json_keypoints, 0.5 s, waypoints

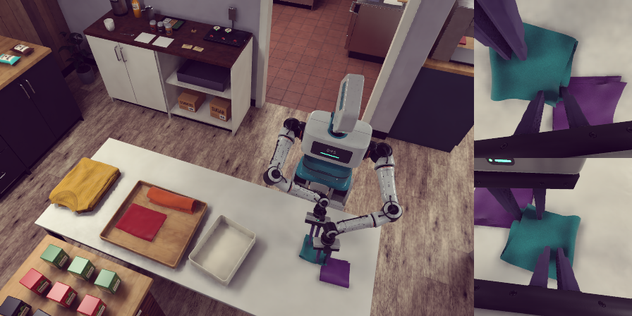R 459 51 20, 54 6 -84, 10 -99 0, 13. L 536 125 19, 17 7 -98, -30 96 2, 36. Base. Camera 1354 -13 1721, -59 -25 -77, -39 92 -1
{"right": {"points": [393.9, 43.7, 120.4, 457.5, 67.5, 20.1, 461.0, 34.4, 19.9]}, "left": {"points": [516.4, 116.6, 136.6, 528.1, 152.1, 19.1, 544.8, 98.2, 18.0]}, "base": [0.0, 0.0, 0.000]}

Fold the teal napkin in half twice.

{"right": {"points": [394.5, 43.6, 120.2, 458.0, 67.3, 19.7, 461.4, 34.3, 19.6]}, "left": {"points": [517.5, 114.2, 131.8, 530.8, 143.2, 14.0, 543.9, 100.9, 13.4]}, "base": [0.1, 0.0, 0.000]}
